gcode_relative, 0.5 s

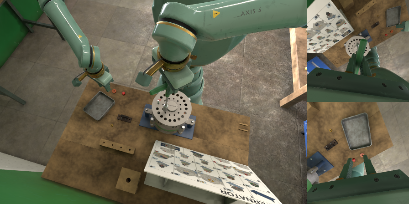R 367 -334 891, -1 0 -100, -33 -94 0, 33. L 430 -44 1139, 0 1 -100, -71 -70 -1, 14. Base. Camera 675 -20 1574, -40 -11 -91, -28 96 0

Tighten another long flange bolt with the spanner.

T2 G91 G1 X27.1 Y-25.4 Z0.6 A-0.4 B-0.5 C56.9 S0.0
